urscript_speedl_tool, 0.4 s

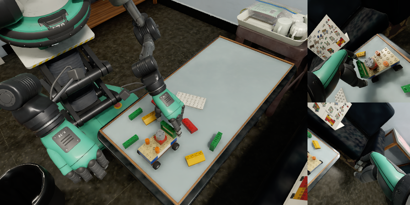R -168 439 200, 0 100 0, 77 0 -64, 9, tips 15 35 124, 23 59 126, 6 59 125, -10 40 66, -21 39 60. L 2 596 404, 0 100 0, -69 0 72, 54, tips 15 0 124, 14 -93 125, 6 -44 74, -10 -40 66, -22 -39 60. Camera 699, -6 76 65, 100 8 0

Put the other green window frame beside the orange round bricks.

speedl(in_tool([0.000, 0.000, 0.000, 0.00, 0.00, 0.00]), a=5) # right
rq_move(231) # right
set_thumb([0.000, 0.000, 0.000]) # right
set_index([0.000, 0.000, 0.000]) # right
set_middle([0.000, 0.000, 0.000]) # right
set_ring([0.000, 0.000, 0.000]) # right
set_little([0.000, 0.000, 0.000]) # right
speedl(in_tool([-0.081, -0.023, -0.026, -0.01, 0.01, 0.93]), a=5) # left
rq_move(112) # left
set_thumb([0.000, 0.000, 0.000]) # left
set_index([0.000, 0.000, 0.000]) # left
set_middle([0.000, 0.000, 0.000]) # left
set_ring([0.000, 0.000, 0.000]) # left
set_little([0.000, 0.000, 0.000]) # left
